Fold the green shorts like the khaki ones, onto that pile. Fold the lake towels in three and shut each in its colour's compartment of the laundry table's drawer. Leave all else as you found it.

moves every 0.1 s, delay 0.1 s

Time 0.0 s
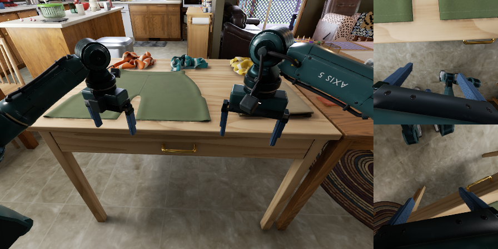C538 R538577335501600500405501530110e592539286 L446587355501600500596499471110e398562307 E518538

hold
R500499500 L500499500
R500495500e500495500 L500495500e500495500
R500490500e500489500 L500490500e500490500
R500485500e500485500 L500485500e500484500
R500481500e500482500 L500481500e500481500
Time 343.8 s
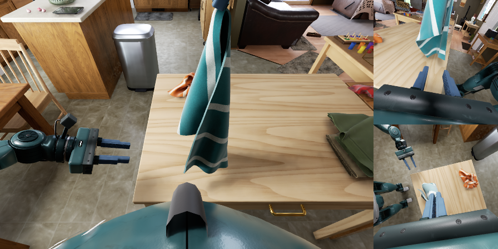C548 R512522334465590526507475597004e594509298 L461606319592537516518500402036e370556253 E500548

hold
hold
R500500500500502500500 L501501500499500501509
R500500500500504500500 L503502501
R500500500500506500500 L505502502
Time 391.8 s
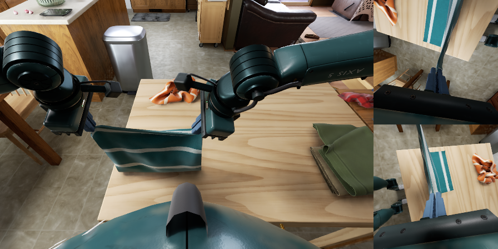C548 R505587322466590526500473596003e597521301 L441586321487595527501528404003e379540278 E500548

R500521479495500499500 L499521480495500500500
R500521480495500499500e497508504 L499521480495500500500
R500521480495500500500e498509503 L500521480495500500500
R500522480495500500500e497512504 L500522479495500500500
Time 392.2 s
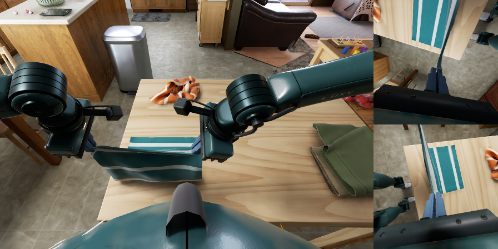C548 R505596313466592520500479598003e596525303 L441594313487597521501521402003e377543276 E500548

R500521480495500500500e497513504 L500521480496500500500
R500521480495500500500e498515503 L499521480496500501500
R500521480496500500500e498516503 L500521480495500500500
R500519482496500500500e498514503 L500519483495500500500
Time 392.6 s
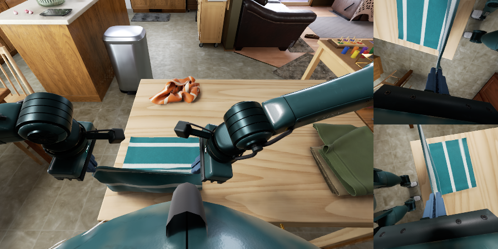C548 R505605304466593513500486599003e595531304 L441604304487598514500514401003e377546274 E500548

R500516484496500500500e496510503 L500516485496500500500
R500513488497500500500 L500513488
R501509492498500500500 L500509492498500500500
R501505496 L500505496
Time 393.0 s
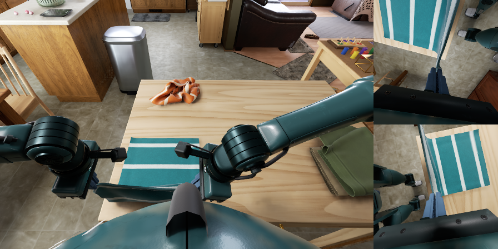C548 R505614297466594509500491600003e594537305 L441612297487599509501509400003e376550273 E500548

L500501499
hold
hold
hold
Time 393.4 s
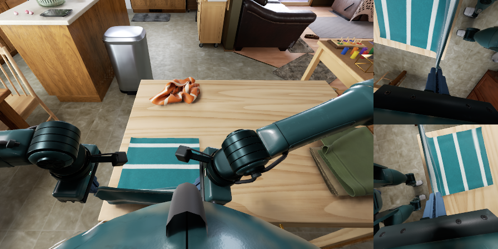C548 R505615296466594508500492600003e594538305 L441613296487599508501508400003e376550272 E500548

hold
hold
hold
hold
